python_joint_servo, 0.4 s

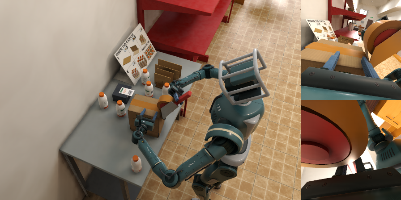R joints 51 34 -64 105 -5 54 -139, 340 35 1227, -38 81 43, -80 -6 -59, 23. L joints 53 49 -59 90 -34 54 -83, 497 89 1106, 4 -99 -14, -100 -5 0, 66. Torso joints 484. Base. Camera 107 982 2432, 25 -58 -78, -92 -39 -1
right.servo_j([0.896, 0.593, -1.124, 1.833, -0.080, 0.936, -2.428])
right.gripper.move(0.023)
left.servo_j([0.929, 0.847, -1.037, 1.565, -0.599, 0.936, -1.441])
left.gripper.move(0.066)
torso.move(0.484)
base.move(0.000, 0.000, 0.000)

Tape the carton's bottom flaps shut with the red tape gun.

right.servo_j([0.913, 0.602, -1.135, 1.848, -0.074, 0.935, -2.449])
right.gripper.move(0.000)
left.servo_j([0.940, 0.853, -1.053, 1.567, -0.622, 0.931, -1.423])
torso.move(0.482)
